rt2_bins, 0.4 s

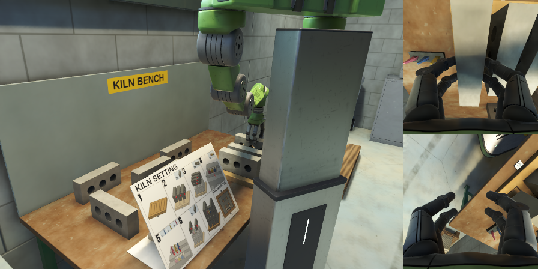R 274 -412 167, 0 0 -100, 31 95 0, 57, tips 19 -36 146, 18 37 146, -18 36 147, -18 -37 146. L 439 -221 156, 0 1 -100, -52 85 1, 43, tips 18 28 146, 18 -31 146, -18 -31 146, -18 28 146. Base. Camera -663 587 681, 85 -39 -35, -40 -91 3

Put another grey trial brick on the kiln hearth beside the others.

0 128 128 128 128 128 128 140 128 128 128 128 128 128 128 128 128 128 128 128 127 129 107 127 129 126 198 128 128 128 128 128 128 128 128 128 128 128 128 128 128 128
